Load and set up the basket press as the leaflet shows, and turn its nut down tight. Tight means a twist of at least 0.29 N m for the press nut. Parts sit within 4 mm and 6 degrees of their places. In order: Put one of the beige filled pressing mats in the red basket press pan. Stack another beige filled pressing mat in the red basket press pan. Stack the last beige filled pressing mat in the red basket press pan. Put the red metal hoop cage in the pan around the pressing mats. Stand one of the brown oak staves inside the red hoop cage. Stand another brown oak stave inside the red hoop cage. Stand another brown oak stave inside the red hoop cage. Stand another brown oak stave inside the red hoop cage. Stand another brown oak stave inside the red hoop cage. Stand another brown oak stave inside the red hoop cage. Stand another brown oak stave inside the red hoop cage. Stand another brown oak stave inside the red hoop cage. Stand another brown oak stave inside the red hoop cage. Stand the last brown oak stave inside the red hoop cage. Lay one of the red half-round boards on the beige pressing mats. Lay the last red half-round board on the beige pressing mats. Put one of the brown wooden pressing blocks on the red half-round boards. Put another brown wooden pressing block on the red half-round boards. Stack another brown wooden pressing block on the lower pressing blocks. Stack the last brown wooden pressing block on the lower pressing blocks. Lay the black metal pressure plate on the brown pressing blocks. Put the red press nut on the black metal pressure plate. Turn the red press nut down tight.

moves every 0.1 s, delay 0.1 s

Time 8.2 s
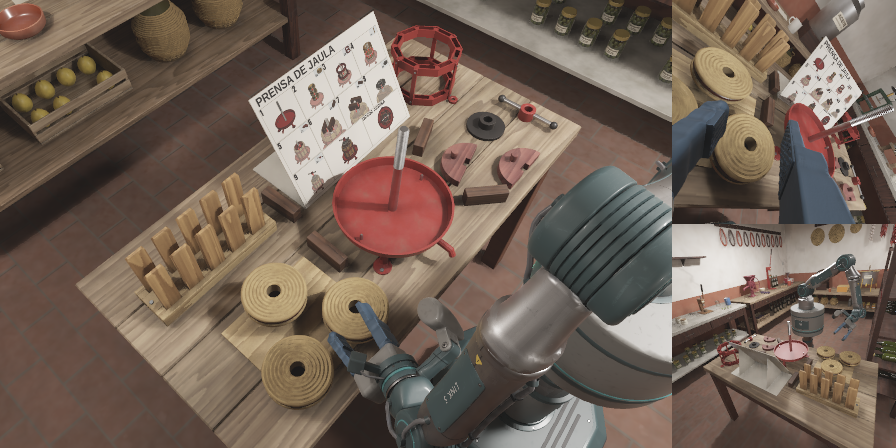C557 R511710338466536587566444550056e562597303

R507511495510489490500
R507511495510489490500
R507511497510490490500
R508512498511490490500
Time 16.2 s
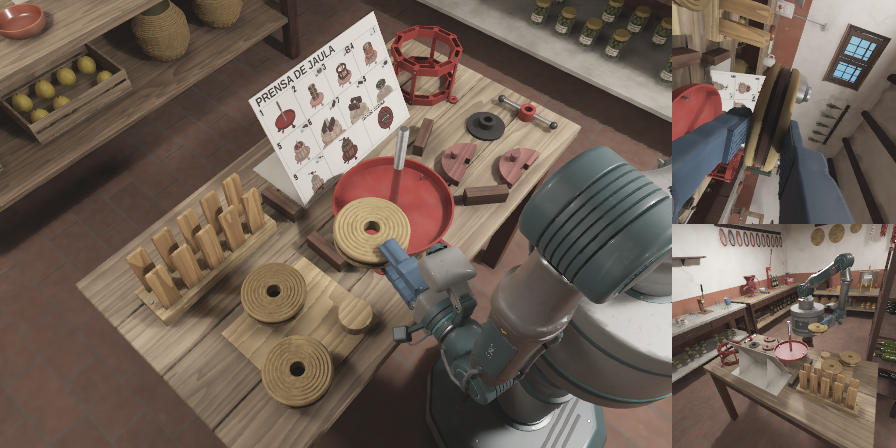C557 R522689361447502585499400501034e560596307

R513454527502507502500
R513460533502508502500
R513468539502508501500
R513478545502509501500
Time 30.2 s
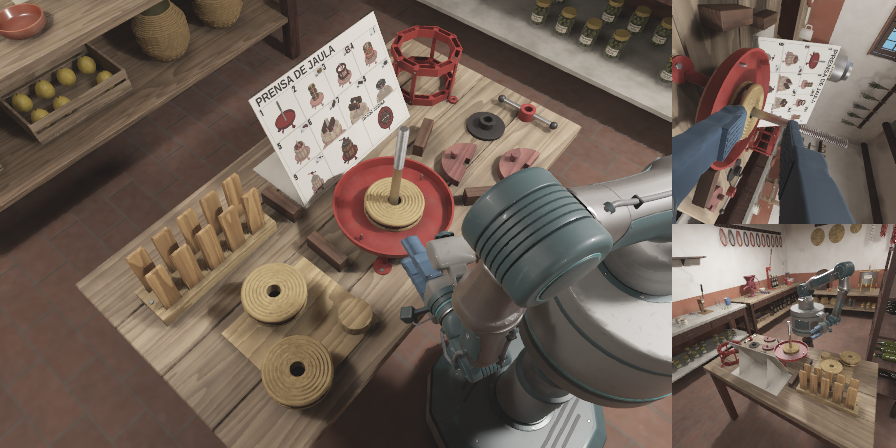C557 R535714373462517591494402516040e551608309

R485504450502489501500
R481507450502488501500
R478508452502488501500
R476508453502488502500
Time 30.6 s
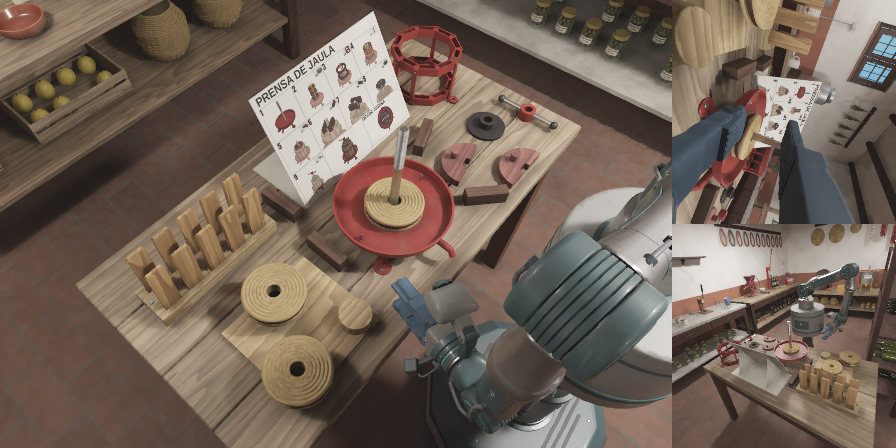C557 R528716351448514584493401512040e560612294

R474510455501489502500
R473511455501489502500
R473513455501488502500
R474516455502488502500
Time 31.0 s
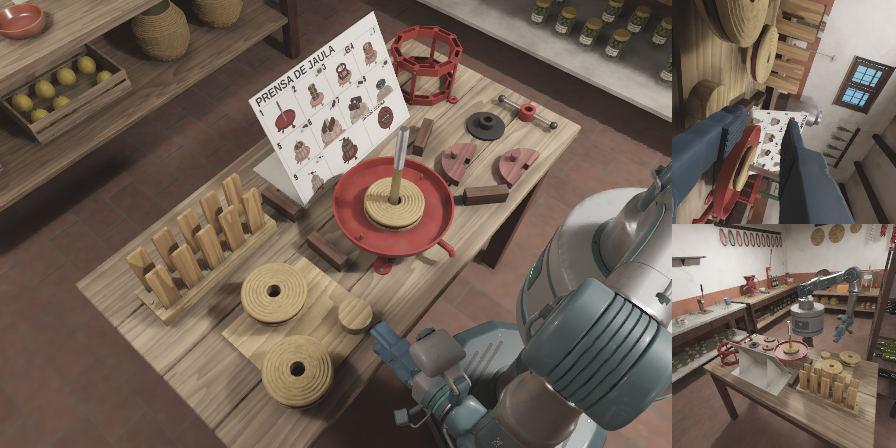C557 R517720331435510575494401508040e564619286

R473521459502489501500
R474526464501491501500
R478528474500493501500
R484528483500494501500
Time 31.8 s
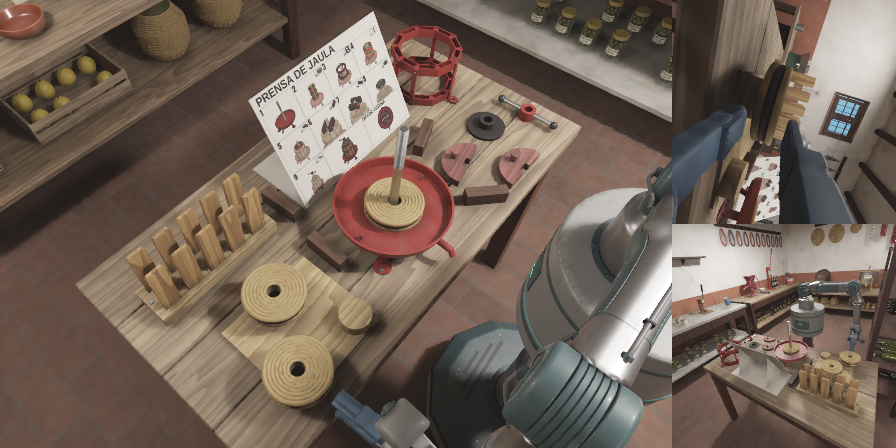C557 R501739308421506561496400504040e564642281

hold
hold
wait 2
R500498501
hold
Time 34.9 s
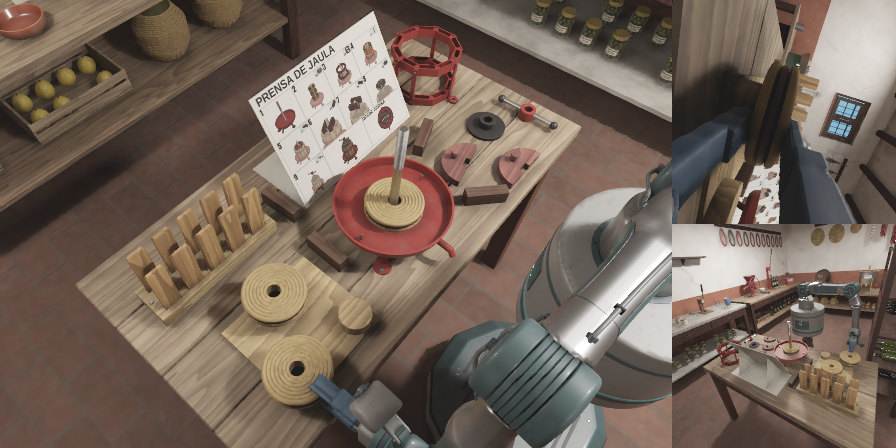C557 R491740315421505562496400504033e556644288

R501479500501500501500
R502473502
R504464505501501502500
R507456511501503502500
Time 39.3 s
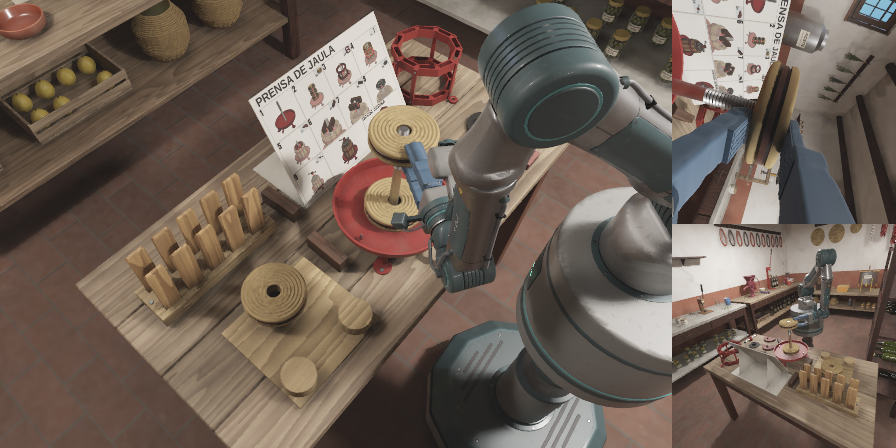C557 R536682407475499597500400499033e553587344

R502531501500500500500
R502532501498500499500
R502534502496500499500
R502534502495500499500
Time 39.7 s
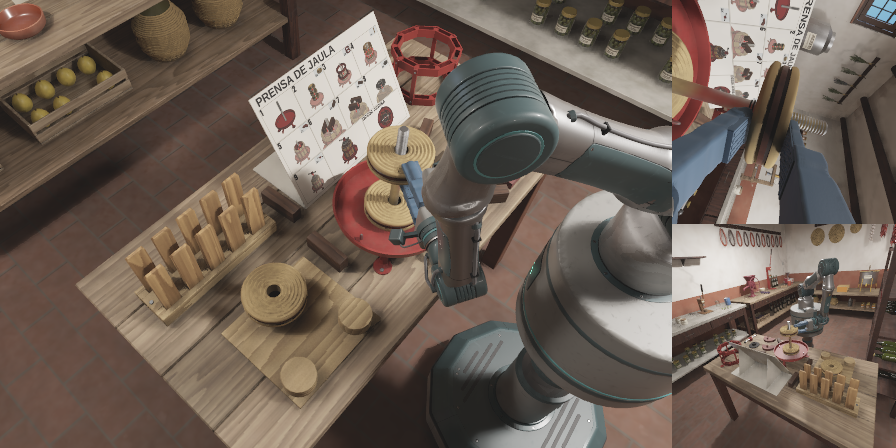C557 R536697408475502597499400501033e544600343

R502534502495500499500
R501532502496500499500
R502528502497500499500
R501520502497501499500
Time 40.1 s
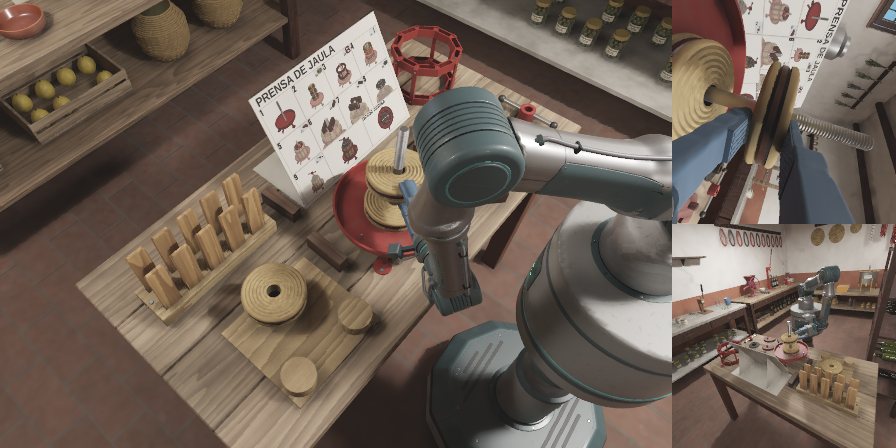C557 R536711408475509596498400508033e539611343

R501513502
R501508502
R501506502
R502503502
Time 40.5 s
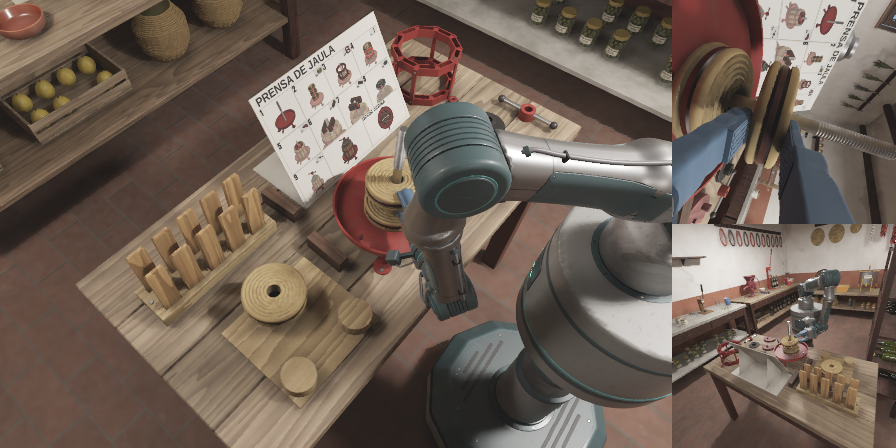C557 R536718408475511596497401511033e537617343

hold
hold
hold
R501498503500500500515
R501498503500500500509
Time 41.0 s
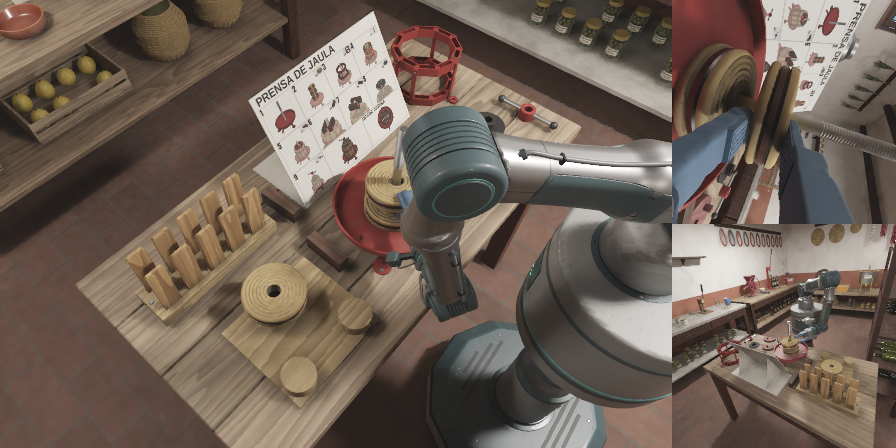C557 R536719408475512596497401511033e536618343

hold
R501498502
hold
hold
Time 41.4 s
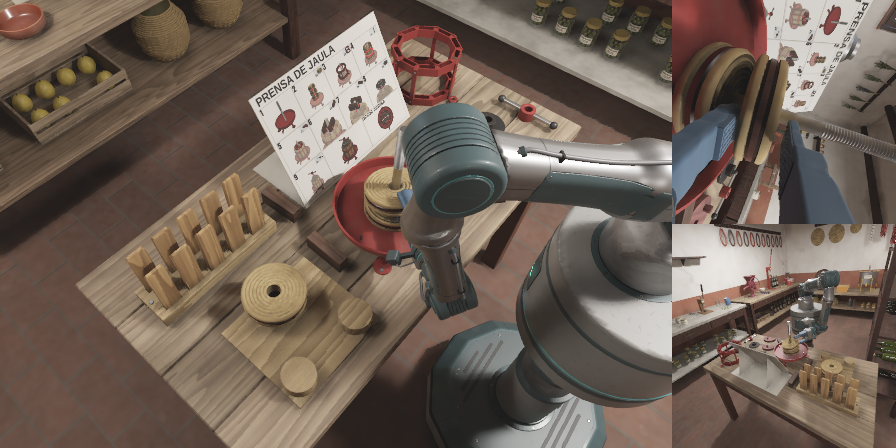C557 R536719408475512596496401511045e536618344

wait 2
R502497496499500501500
R503498492498500500500
R504498489497500499500
R505498488496500499500
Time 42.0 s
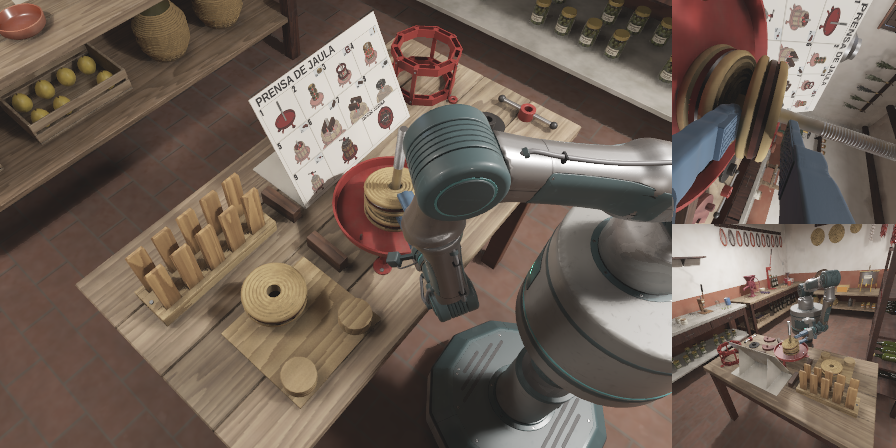C557 R536719407475513596496401513044e537617342

R505498488495500499500
R505499489496500499500
R504498489496500499500
R504498489
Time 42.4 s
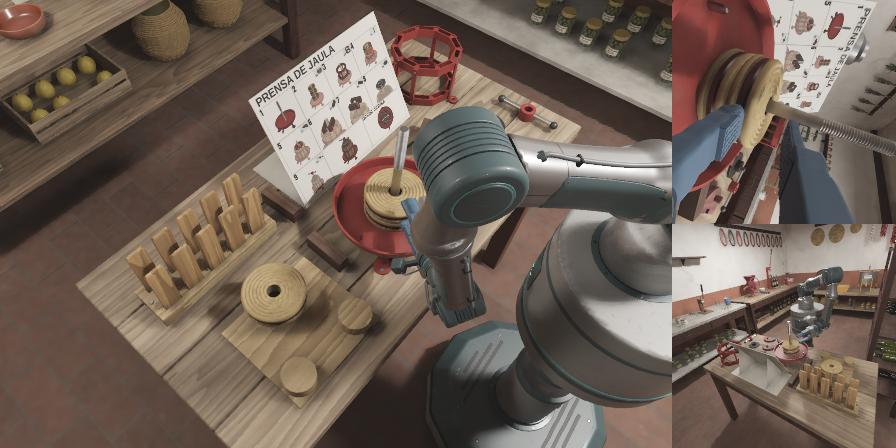C557 R538718402475519595495402518042e539613337

R503496490498501500500
R503494491
R504491491500500500500
R505490490501500500500
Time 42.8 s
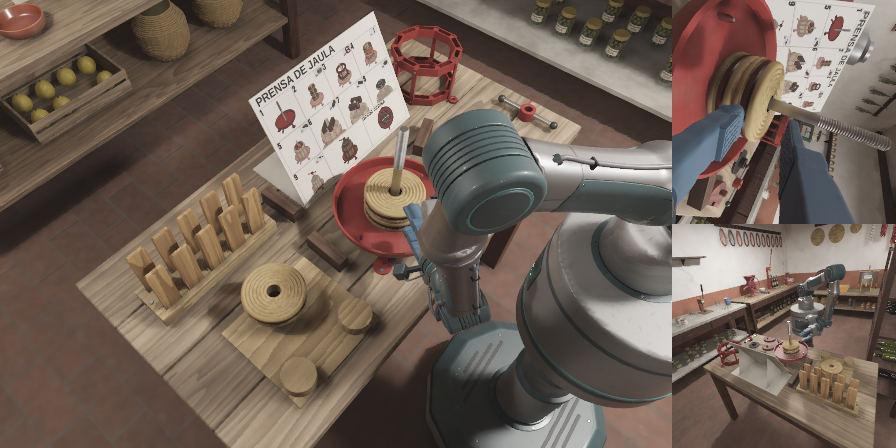C557 R539717397476521595495402521042e541610333

R505490489
R504491491
R503494495
hold
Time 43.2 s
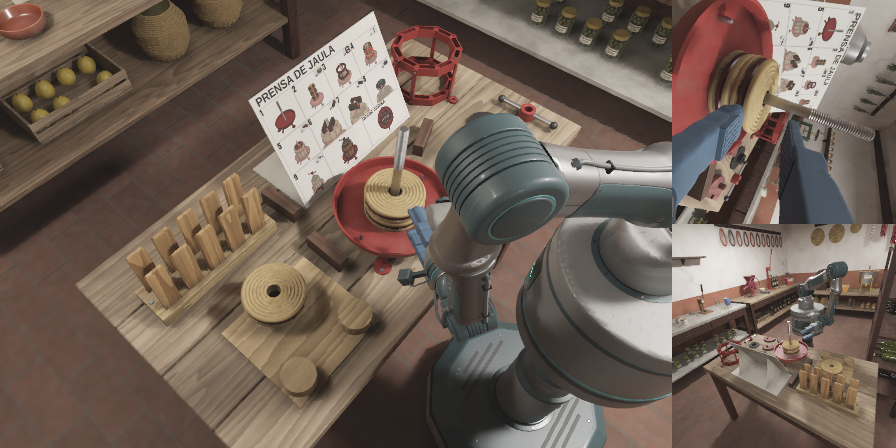C557 R540713393476521595494402520042e544606328

hold
R498499496501499501500
R494499490501497501500
R488499482501494501500
R484499476502492501500
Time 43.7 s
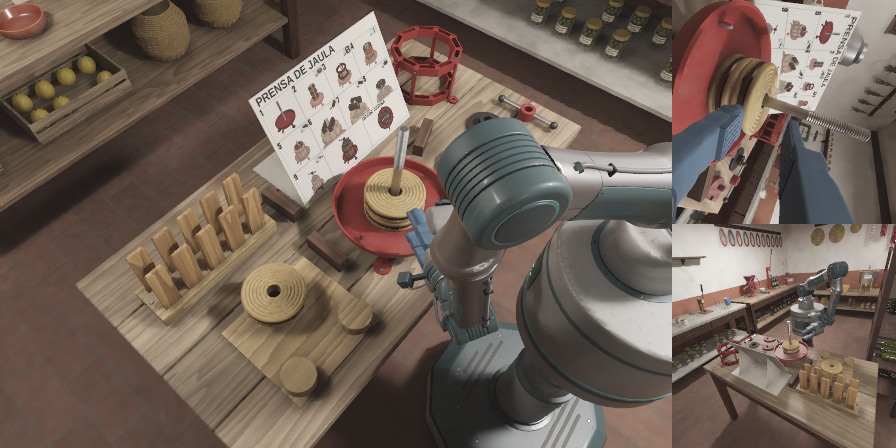C557 R539713391474520594495402519042e545607326

R478500469502489501500
R472501464502487501500
R467502464502486501500
R463502467503486501500
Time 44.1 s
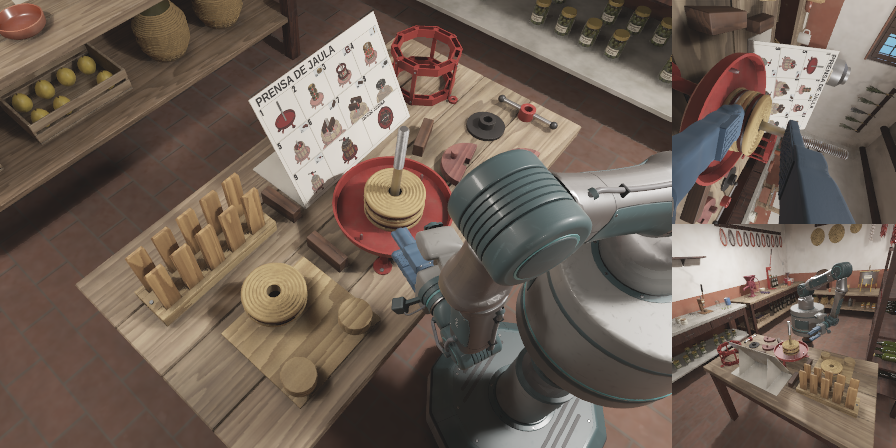C557 R529714378460517590493401515042e548609316

R460502470502485502500
R458503471502484502500
R457504471502484502500
R456504472502484502500
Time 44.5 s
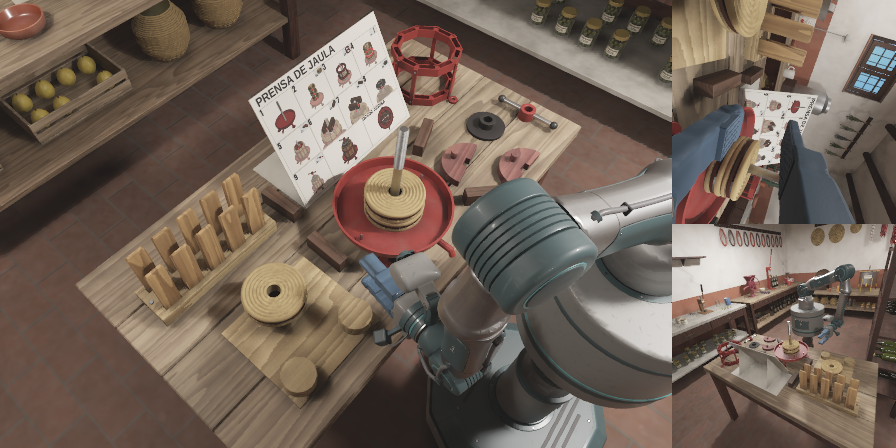C557 R512715365442513580493401510042e548612311

R456505473501484501500
R457507475501485501500
R465518480501488501500
R475530486501491501500
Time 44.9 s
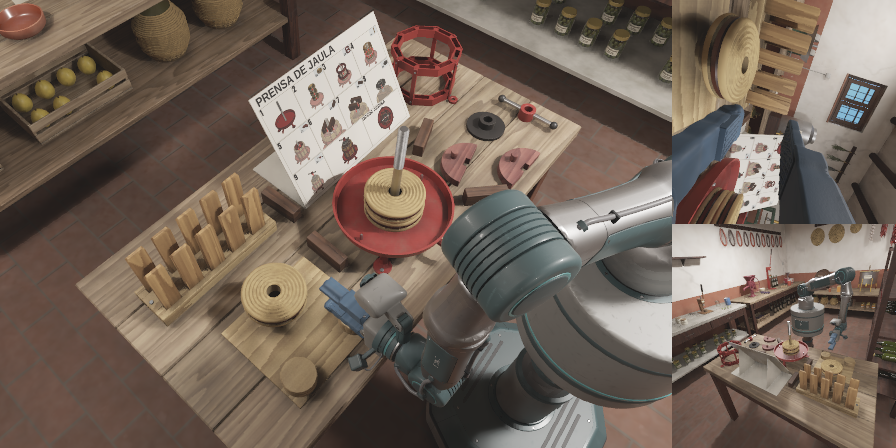C557 R493718353426510566493400506042e546617312

R487533494501494501500
R495530500
R500523502
R501517501
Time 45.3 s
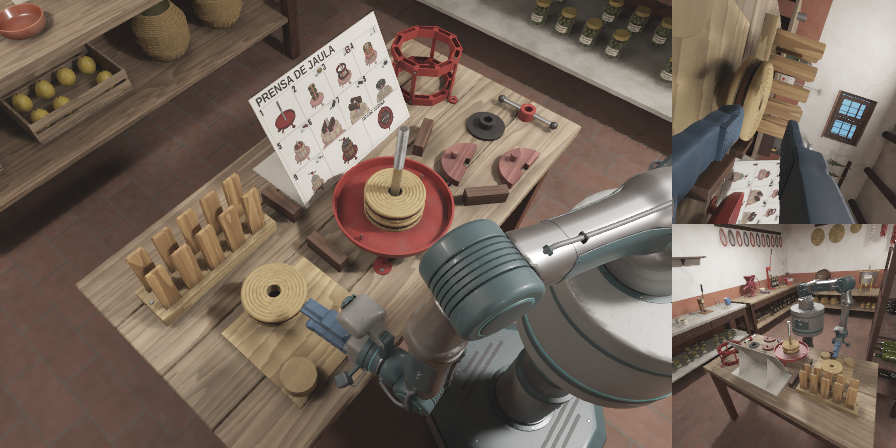C557 R486731349420508560494400504042e542632312

R501512500
R500509501
R501505501
hold
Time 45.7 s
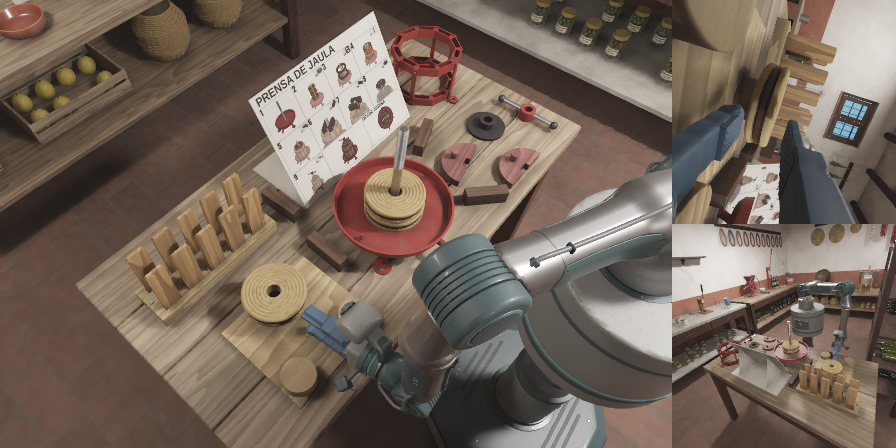C557 R485738349420508560494400504042e541638312

hold
R501498500
R500499500
R498501502499500500500
R496504504
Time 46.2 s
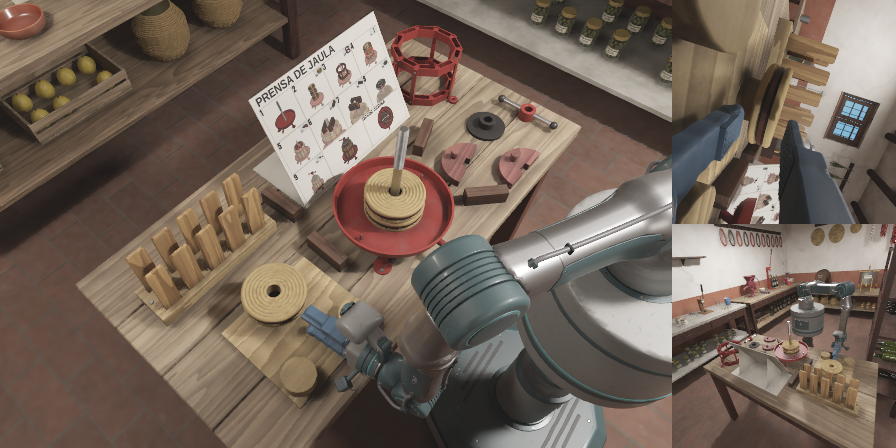C557 R485738349420508560493400504042e541639312

R493503507
R491500508
R489498509
R489499509
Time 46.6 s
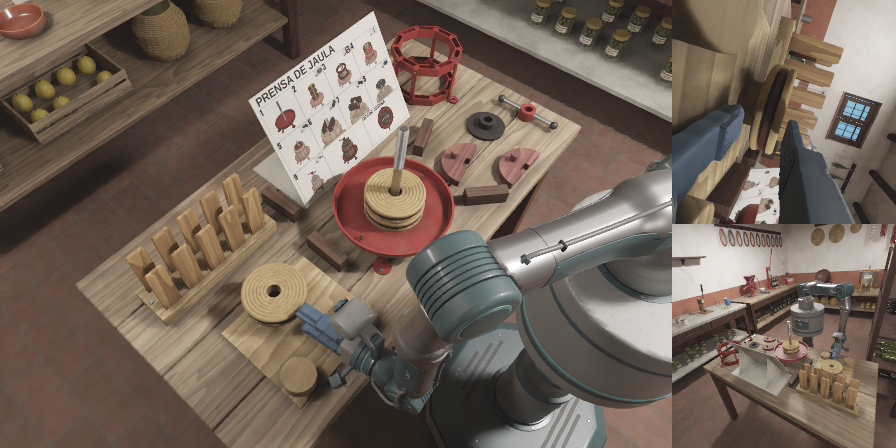C557 R482740352420508560493400505042e539640315

R491499509
R492499508
R496498504
R500498502
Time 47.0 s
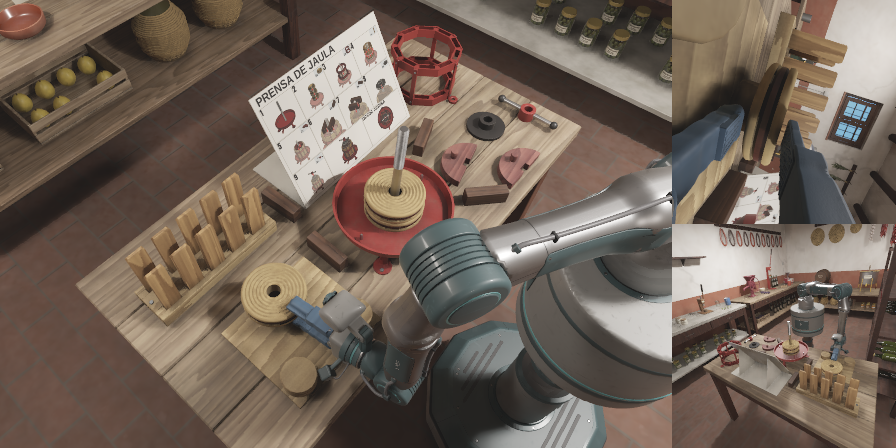C557 R477740355420508560493400505042e538640319

hold
hold
R501499500500500500460
R501499500500500500460
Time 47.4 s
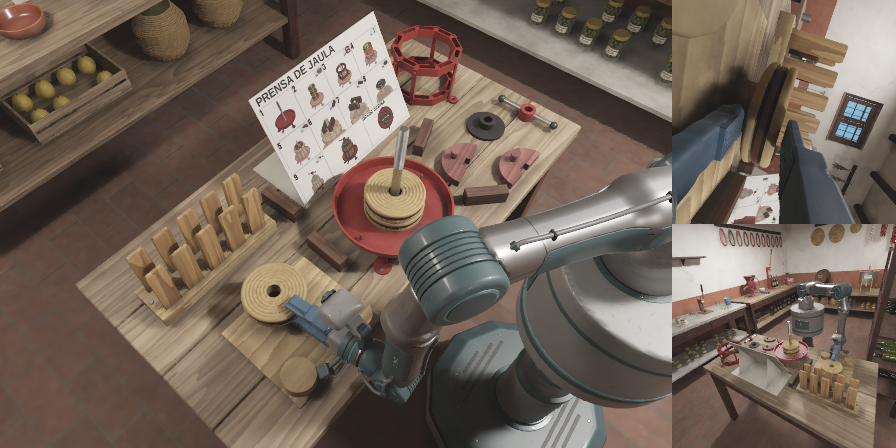C557 R477740356420508560493400505042e537640320

R501498500500500500460
R501498500500500500463
hold
hold
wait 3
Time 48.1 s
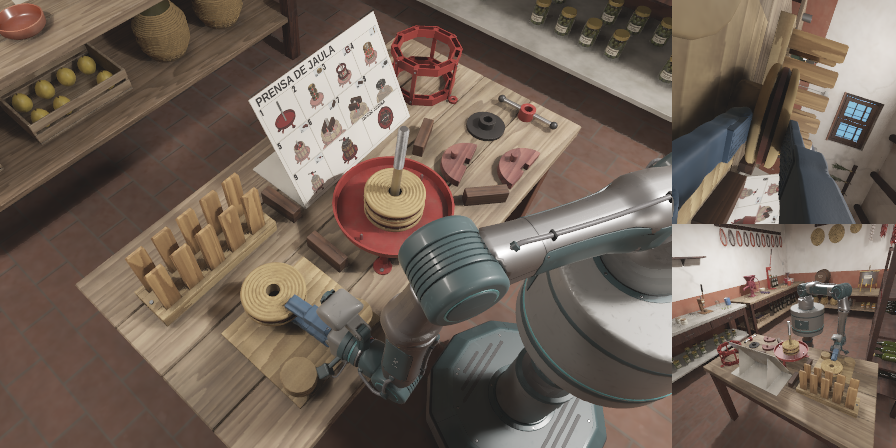C557 R477740356420509560493400505034e537640320

R501494500
R501489500
R501481499
R502475500
R503465501501502502500
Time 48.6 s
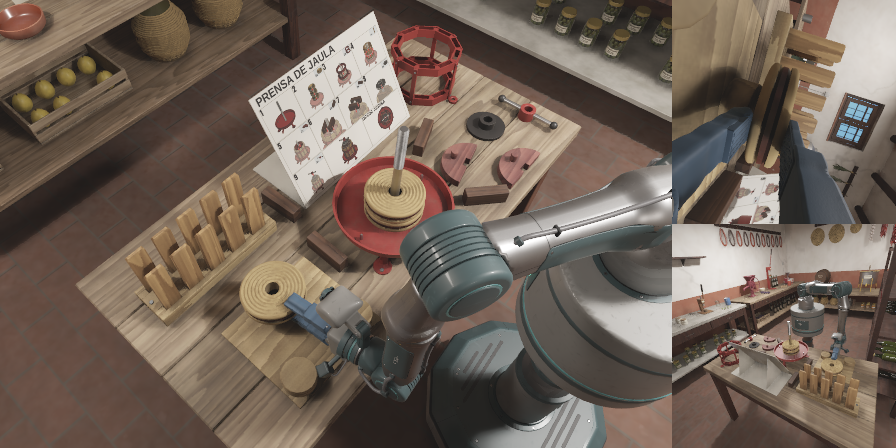C557 R477737356420510559492400506033e538636320

R505458504502503503500
R510453506502504503500
R516452509502506502500
R522453513502508502500
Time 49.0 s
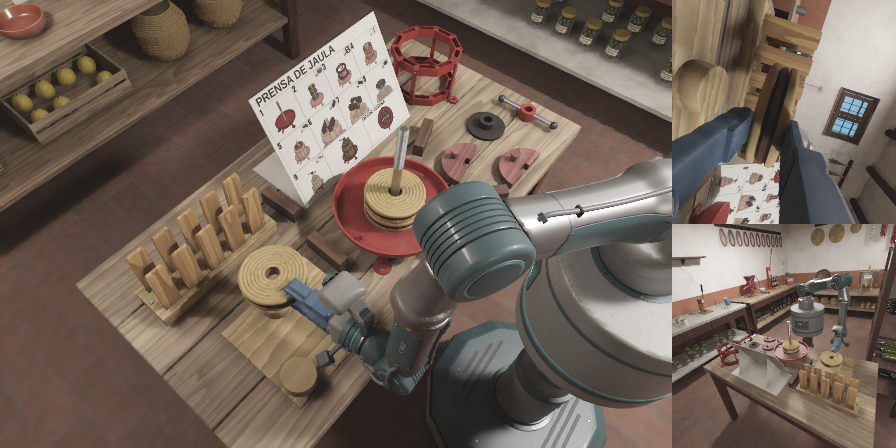C557 R479721357422508562494400505033e541622320

R525456515502508502500
R528458517502509502500
R529457518502509502500
R529456517502509503500
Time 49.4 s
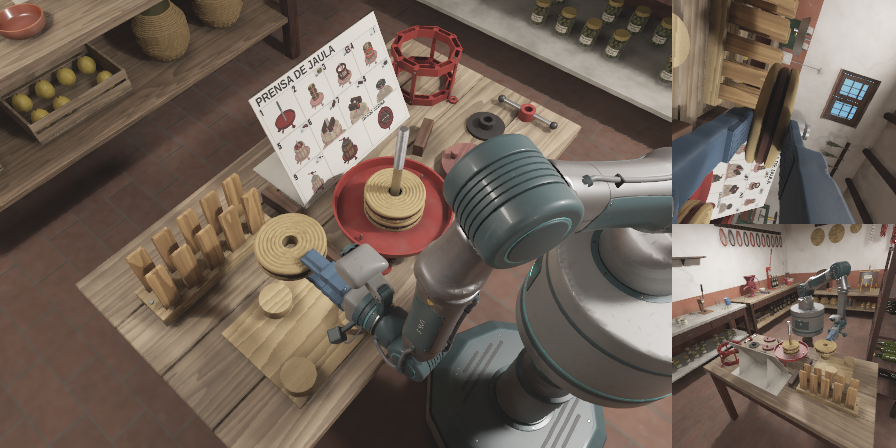C557 R489703363430506571495400504033e547605322

R528456518502510503500
R528457517503510502500
R529458518503510502500
R529460519502510502500
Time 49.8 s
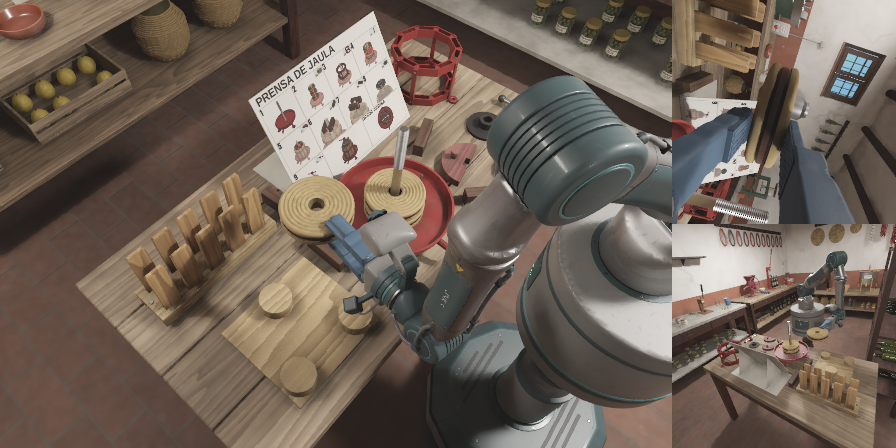C557 R500685371440504580498400503033e556590325

R530463522502510502500
R532469527502510502500
R534476531502511501500
R535486536502511501500
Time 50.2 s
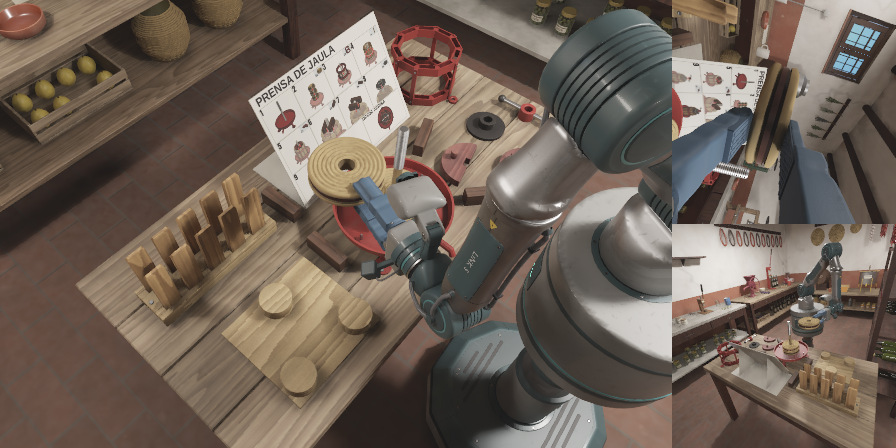C557 R512671380452502587499400502033e565577331

R535494539502511501500
R533500538501510501500
R530502534501509500500
R525501527501508500500
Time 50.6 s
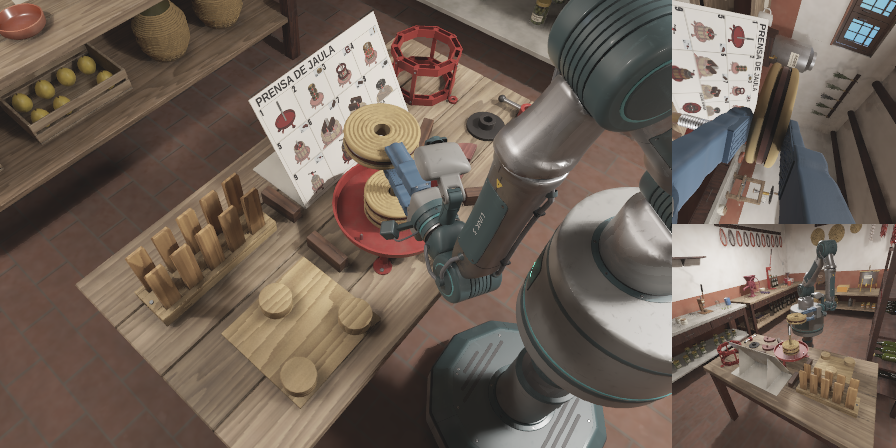C557 R526668396466501594500400501033e566574339

R519500521501506500500
R513500515501504501500
R509500510501503501500
R505499505
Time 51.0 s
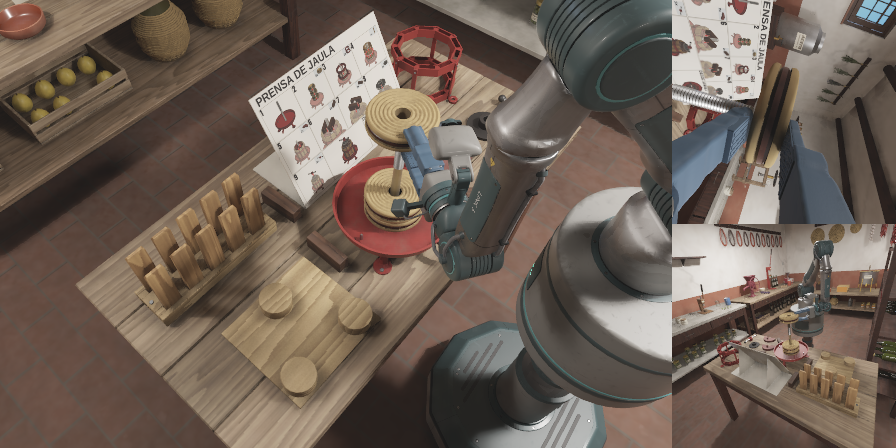C557 R534669406474501597500400501033e564575345

hold
hold
R501498500501500500500
hold
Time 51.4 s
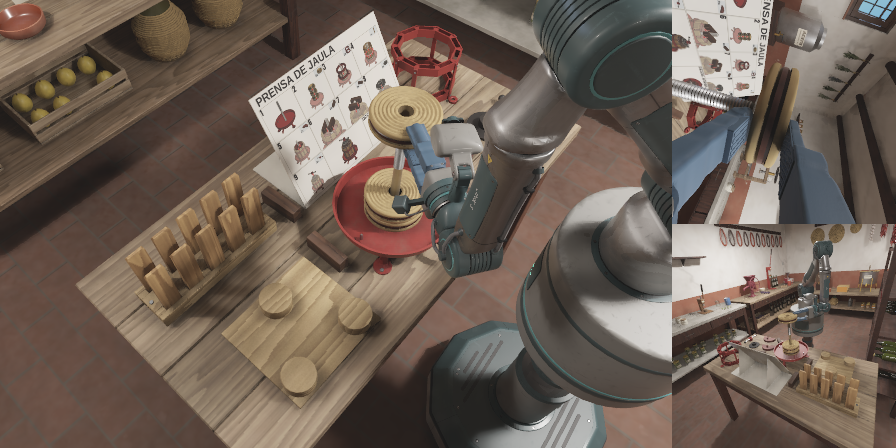C557 R535669407475501597500400501033e564575345

R502499500
R502502500
R502506499502500500500
R501508499
